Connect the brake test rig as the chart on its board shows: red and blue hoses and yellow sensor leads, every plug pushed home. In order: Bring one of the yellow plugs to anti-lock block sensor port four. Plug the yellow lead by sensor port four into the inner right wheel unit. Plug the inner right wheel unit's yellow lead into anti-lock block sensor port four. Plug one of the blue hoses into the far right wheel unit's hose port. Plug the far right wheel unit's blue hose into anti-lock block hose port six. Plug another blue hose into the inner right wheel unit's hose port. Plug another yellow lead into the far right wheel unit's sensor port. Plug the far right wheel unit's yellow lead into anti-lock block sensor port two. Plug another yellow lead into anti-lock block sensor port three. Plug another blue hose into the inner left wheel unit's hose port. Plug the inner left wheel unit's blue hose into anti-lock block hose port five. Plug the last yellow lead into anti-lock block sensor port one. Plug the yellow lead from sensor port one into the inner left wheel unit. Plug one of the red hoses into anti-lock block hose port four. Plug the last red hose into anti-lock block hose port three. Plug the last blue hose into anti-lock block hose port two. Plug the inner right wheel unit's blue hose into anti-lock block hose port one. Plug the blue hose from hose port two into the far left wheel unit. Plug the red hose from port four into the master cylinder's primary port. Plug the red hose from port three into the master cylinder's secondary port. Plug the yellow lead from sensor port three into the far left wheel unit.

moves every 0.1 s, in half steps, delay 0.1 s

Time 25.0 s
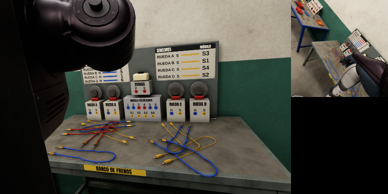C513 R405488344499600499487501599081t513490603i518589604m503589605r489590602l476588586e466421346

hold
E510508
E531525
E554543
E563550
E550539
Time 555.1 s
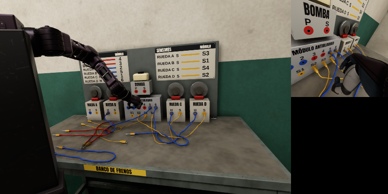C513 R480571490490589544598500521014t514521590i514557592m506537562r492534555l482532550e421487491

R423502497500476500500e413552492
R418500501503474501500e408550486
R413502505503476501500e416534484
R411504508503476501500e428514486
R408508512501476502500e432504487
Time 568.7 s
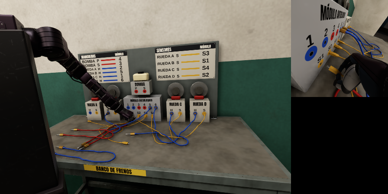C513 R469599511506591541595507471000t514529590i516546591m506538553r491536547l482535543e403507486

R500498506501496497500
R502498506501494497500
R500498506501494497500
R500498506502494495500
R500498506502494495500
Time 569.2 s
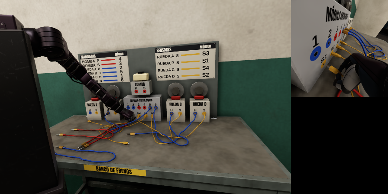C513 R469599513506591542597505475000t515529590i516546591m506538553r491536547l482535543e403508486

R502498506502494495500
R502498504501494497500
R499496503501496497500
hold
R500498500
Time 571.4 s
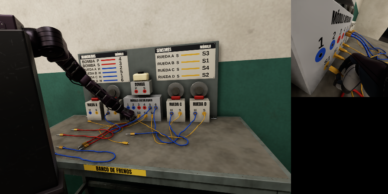C513 R470599515507590543598502479000t515529590i516546591m506538553r491536547l482535543e402510484

R497500499
hold
hold
R497498499
R498498501
R498498501
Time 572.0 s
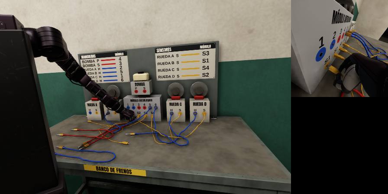C513 R470599515507590543598502479000t515529590i516546591m506538553r491536547l482535543e402511484

hold
R498500501
R501500502
R501498502
R501498502
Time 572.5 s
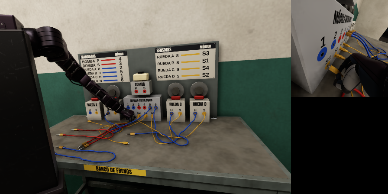C513 R470599515507590543598502479000t515530590i516546591m506538553r491536547l482535543e402511484

R499498503
R500498504
hold
R499498498
hold
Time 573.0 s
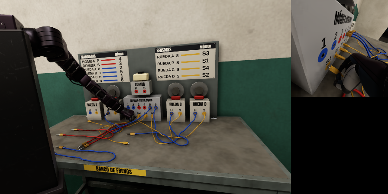C513 R470599515507590543598502479000t514530590i516546591m506538553r491536547l482535543e402511484

hold
Rt503512494i502489494
hold
hold
R498498501
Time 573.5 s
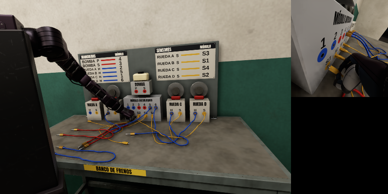C513 R470599515507590543598502479000t515529590i516546592m506538553r491536547l482535543e402511484

R499496503
R497494503
R498494505
R498494505
R499494507
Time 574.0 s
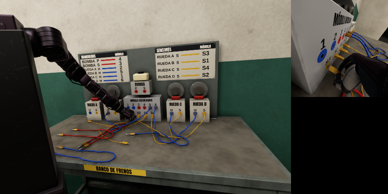C513 R470598515507590543598502479000t515529590i516546592m506538553r491536547l482535543e402510484

R499494507
R499494507
hold
hold
R498496505
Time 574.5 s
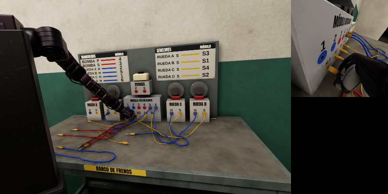C513 R470598515507590543598502479000t515530590i516546592m506538553r491536547l482535543e402509485

hold
hold
hold
R497494508
hold
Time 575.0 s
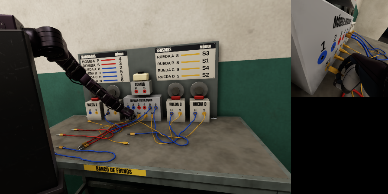C513 R470598515507590543598502479000t515530590i516546592m506538553r491536547l482535543e402509485

R497494508
R497494508t503512494i502488492
hold
hold
hold
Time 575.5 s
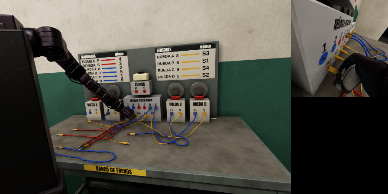C513 R470597516507590542598502479000t515530590i515546592m506538553r491536547l482535543e402509485

R499496509t504513493i503488491
R498496512i503487491
R499496513t503514492
Ri503486490
hold
hold
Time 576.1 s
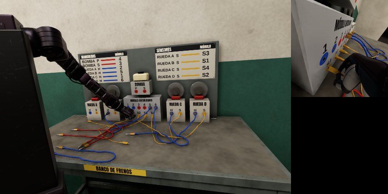C513 R470597516507590542598502478000t515530590i516546592m506538553r491536547l482535543e402508485

hold
hold
R499496509
R500494511
hold
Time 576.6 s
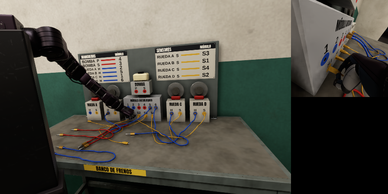C513 R470597516507590542598502478000t515530590i516546592m506538553r491536547l482535543e402508485

hold
hold
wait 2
R500498511
R501498513
hold
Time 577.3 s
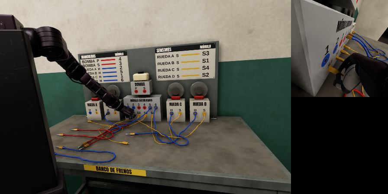C513 R470596517507590542598502479000t515530590i516546592m506538553r491536547l482535543e402508485

hold
hold
Rt504514493
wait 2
R499498509
R498498505
R496498502
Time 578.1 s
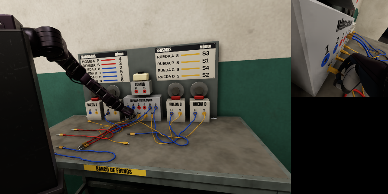C513 R470597517507590543598502479000t515530590i516546592m506538553r491536547l482535543e403509485

R495498498
R496498495
R496498495
R498498494t503512495i503488491
R498498494t502507497i502491494l500500499
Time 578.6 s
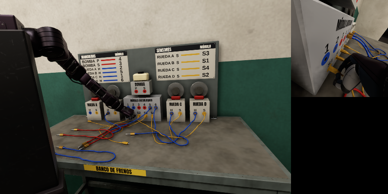C513 R470597517507590543598502479000t516530590i516546592m506538553r491536547l482535543e402508485

Rt501505498i501493495
Rt502506498
Rt501508497i502491494
Rt501510495i502490493
Rt501511494i503489492
Rt501512494i502488491
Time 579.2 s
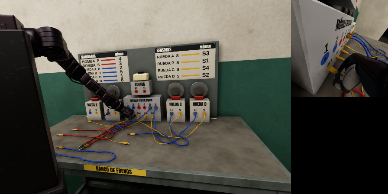C513 R470597516507590543598502479000t517529591i516546592m506538553r491536547l481535542e402508485

R498498496
Rt501513493i503487490
Rt501514493i503486490
Rt500507497i501492495
R498498496t501500500i501500500
Rt500498500i500502500
R499500498t500495500i500504500
R499500498t499493500i499509499m500499502r500500501l500500501
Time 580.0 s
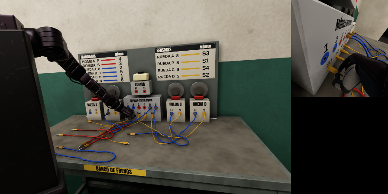C513 R470597516507590543598502479002t517528591i516547592m506538553r491536547l481535542e401508485

Rt498493500i499509500m500500505r501497503l500499503
Rt498498500i499506500m500500505r500498505l501498505
Rt498501500i499501500m500500505r500499503l501499503
Rm500499504r500500502l501498503
R499494498i499500500m500499504r500500504l500499504
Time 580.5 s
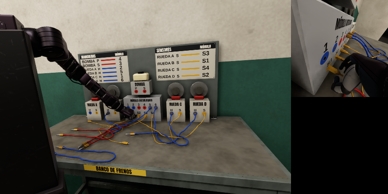C513 R470597516507590543598502479012t515522591i515556591m506538558r491534551l482533546e402509485

R497482493i500501500
R494466485500498500500
R485452474500492500500r500500502
R476444462502484499500r500500501
R457446453501478497500i500499500
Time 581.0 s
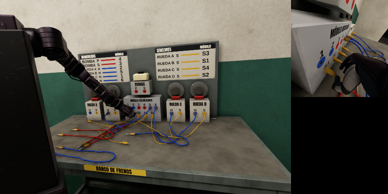C513 R469591514506590543598502481011t514523591i514557591m506537562r491534555l482532550e400503487

R439454451501474497500m500500501
R431464463501472497500e442478491
R429476479501470497500e445488488
R431486494501470497500
R427490501501470497500
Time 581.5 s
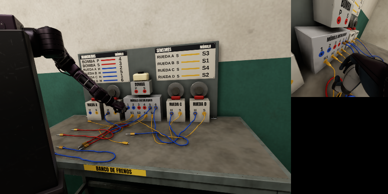C513 R455581505498590544600500504010t514523591i514556591m506537563r491534556l482532550e386495487

R421490508504470498500e451490481
R415492513504470498500e464478486
R412494516503470497500e464476486
R410494517501468497500e454484478
R412494516501468497500e450492473
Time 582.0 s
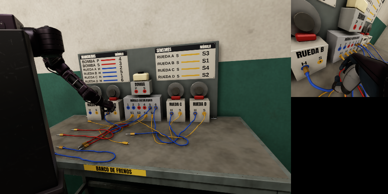C513 R434579507489589544595497530010t514523591i514556591m506537563r491534556l482532550e374491482

R415494515502470499500e454494471
R422498514504472498500e458498472
R427502517503476497500e465500471
R433514525503480497500e473508476
R437522532506484498500e482516482
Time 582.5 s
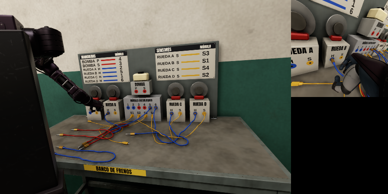C513 R414578512480589542585495553010t514523591i514556591m506537563r491534556l482532550e362490474

R442534539506484498500e493524488
R444542544503484497500e504530494
R449552549503484497500e515538500
R454556551505486496500e525546503
R464548545506488498500e526542505
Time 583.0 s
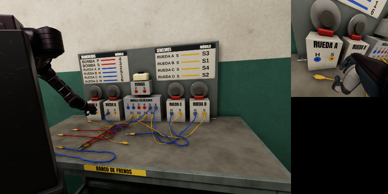C513 R400586521477588541577491563010t514523591i514556591m506537563r491534556l482532550e361497472

R474536532504492498500e523532504
R487518516
R493504505500498500500
hold
hold
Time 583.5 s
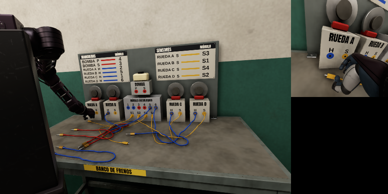C513 R394596530475587542572488568010t514523591i514556591m506537563r491534556l482532550e366504472

hold
R500500500
R500504500500498500500
R501508502
R501510502499498503500
R501510502499498503500
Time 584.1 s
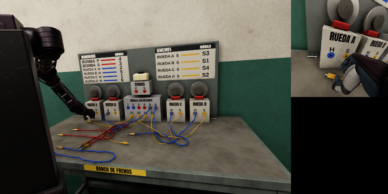C513 R394597531474588541571488569010t514523591i514556591m506537563r491534556l482532550e367504472

R501510502498496501500
R500510500498496501500
R500508500
R501508502499498503500
R501510502498496501500
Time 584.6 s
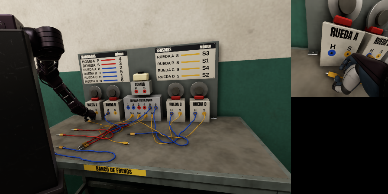C513 R394600532472588539570491571010t514523591i514556591m506537563r491534556l482532550e369507473

R499510503
R498510501500498500500
R497510499
R499510498
R501508497
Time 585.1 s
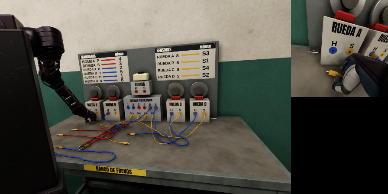C513 R394603533471588538568492573010t514523591i514556591m506537563r491534556l482532550e371509473

R501508497
R501506497
R499504498
R497504499
hold
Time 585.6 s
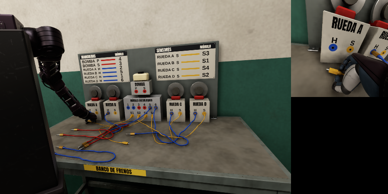C513 R394605533471588538568492572010t514523591i514556591m506537563r491534556l482532550e372511473

R498504496t500499500
R498506496e508502503
R499498498e500500500
hold
Rt499498501
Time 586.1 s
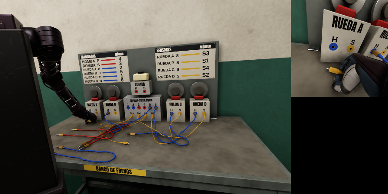C513 R394605533471588538568492572010t515524590i514556591m506537563r491534556l482532550e373512473

hold
Rt499499501
hold
Rt499504500i500495500
Rt500505500
Ri501495500
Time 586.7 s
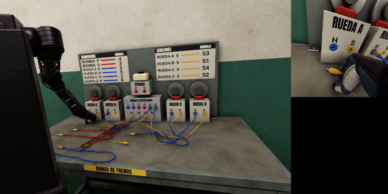C513 R394605533471588538568492573009t514524591i515554592m506537563r491534556l482532550e372512472

R499500498i501495500
Ri501495500
Rt500501500i501495500
Rt500500499i500498499
R499500498t501505497i501495496m500500498r500500498l501501498
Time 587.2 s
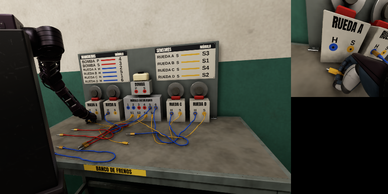C513 R394605533471588538568492572002t515527591i516548592m506537563r491534556l482532550e372512472

Rt500502498i500498498m500500497
R499500498t500505498i500495498r500500497
R499500498t500506498m500500497l500500498
Ri501495498m500500497r500500498l500500498
R499502498r500500498
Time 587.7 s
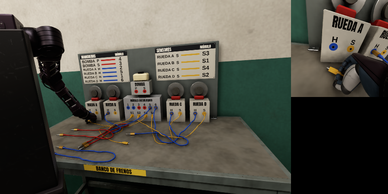C513 R394605533471588538568492573002t515528590i515547591m506537559r492534553l482533548e372512472

Ri501494497m500500497r500500498l500500498
Rt500507498i501493497r500500498
R499500498t500508497i501492496m500500497r500500498l500501498
Rt501509496i502491495r500501498
Rt501510495i502490494m500500498r500501498l500501498
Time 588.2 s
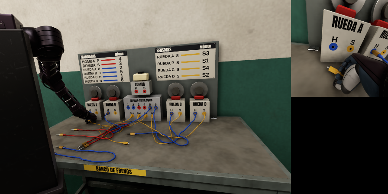C513 R394605532471588538568492572001t515528590i515547592m506537555r492534550l482534545e372512472

Rt501511495i503489494m500501499
Rt500512495i501488493r500501499
Rt501513494r500501499
Rm500500499
Ri503488492r500501499
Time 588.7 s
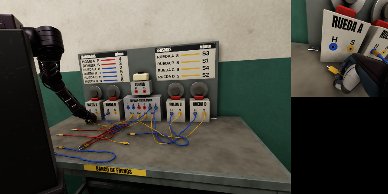C513 R394605532471588538568492572001t515529590i516546592m506538553r492535548l482535543e372512472

hold
hold
R498490496
R497478493
R497464486498506501500t500511494i502490494l500501499
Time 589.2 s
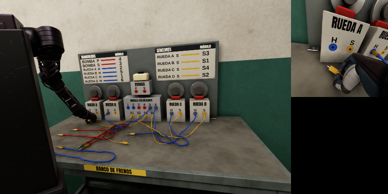C513 R394604532471588538568492572000t515529590i516546591m506537552r492536547l482535543e372512472

R498456479495512504500t500507496i501493496
R507450474493518505500t500506497i501494497
R517450472491522506500t500507496i501493496
R527454472489524505500t501509496i502492496e477454501
R534460471489524505500t501510495i502491495e483460500
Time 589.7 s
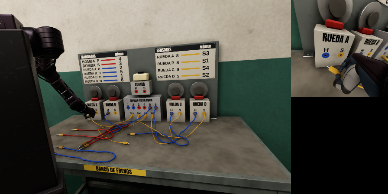C513 R396593527472589537578498563001t515528591i516546592m506537552r492536547l482536542e366499474

R536464471490524506500t501512494i502490494e491464504
R534470473490524508500t501513493i500489493e497466508
R534474473491524510500t501509495i500492495e505470511
R537476474492526512500t501506497i500495497e510472513
R541478473493526514500e515474516
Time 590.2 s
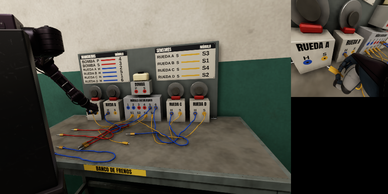C513 R405585520474590535589509545000t515528591i516545591m506537552r492536547l482536542e364490475

R543480472493526514500e518474518
R543480474493524514500e524474523
R540482477493524514500e529474523
R541484479493526514500e533476523
R544488480491526515500e538478524
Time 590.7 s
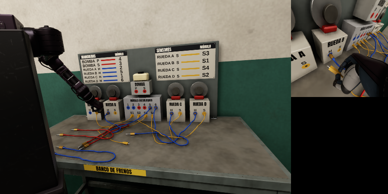C513 R416581514470589535595522523001t515528591i516546592m506537552r492536547l482536542e369484480

R543494483493524514500e543482526
R542496487493524516500e549488525
R543504489493524516500e554492526
R545508495496524517500e557498524
R544518497496524517500e558508522
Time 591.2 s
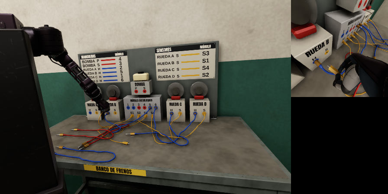C513 R427580511466587537593536501000t515528590i516546592m506537552r492536547l482536542e380480486

R542520502496524517500e557512518
R533526506497524514500e548518513
R524528512497522514500e540524508
R516534519496516512500e534532504
R515538526497510508500e530538501
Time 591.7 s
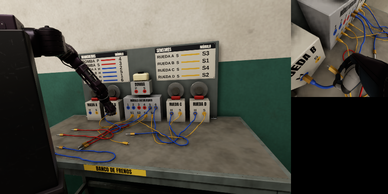C513 R435586513462583541586548481000t515528590i516546592m506537552r492536547l482536542e393484490

R511532526497506503500t500508496i501494497e522536500
R506520521t501509496i502493496e514526498
R500510511500502500500t500508497i501494497
Rt501506497i501495497
hold
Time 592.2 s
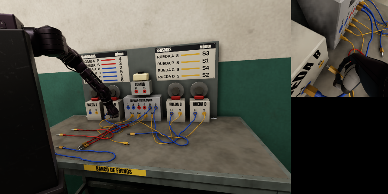C513 R437593519462583541583550477000t515529591i516546592m506537552r492536547l482536542e397491490

Rt501506497
hold
hold
R500498500503498501500e497508497
R501500502503496503500e494514496
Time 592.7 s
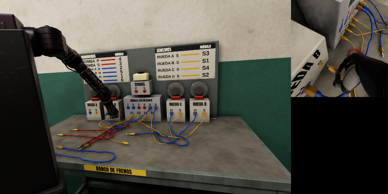C513 R437593519462583542583550477000t515529591i516546592m506537552r492536547l482536542e397491490

R499500503502496504500e494516496
R500500504502496504500
R500500504503494503500
R502500504503494503500
R502500504
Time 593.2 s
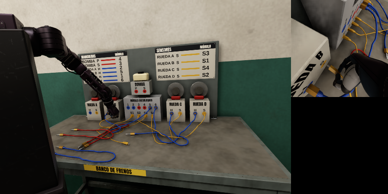C513 R437593520458581541583553482000t515529591i516546592m506537552r492536547l482536542e396494489

R501500502501498502500
hold
hold
R497498499
R498496501
R499496503e492506497
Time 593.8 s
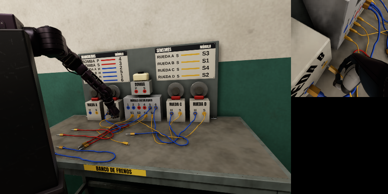C513 R437593521456580541582554483000t515529591i516546592m506537552r492536547l482536542e398494489

R499496503e490512496
R498498501e490512496
R500498500
R500498500
R501498502
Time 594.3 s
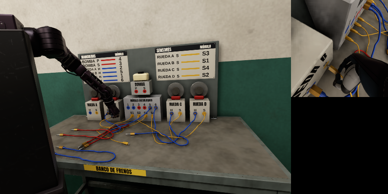C513 R437593522456580541582554483000t515529591i516546592m506537552r492536547l482536542e396496489

R501498502
hold
R500498500
R499498503
R500498504
